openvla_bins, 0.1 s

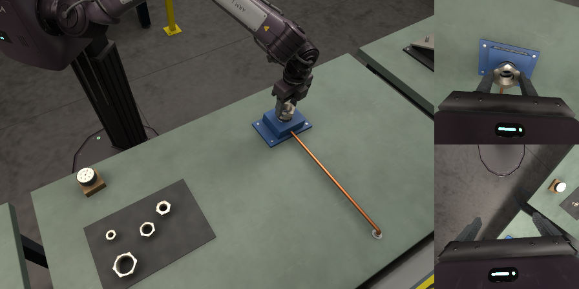R -638 -146 636, 0 56 83, 94 29 -20, 110. L 213 -114 920, 0 55 83, 80 -49 33, 52. Base. Camera 1642, 0 -56 -83

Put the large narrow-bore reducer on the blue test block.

128 128 128 128 128 128 255 129 129 130 128 128 128 97 128 128 128
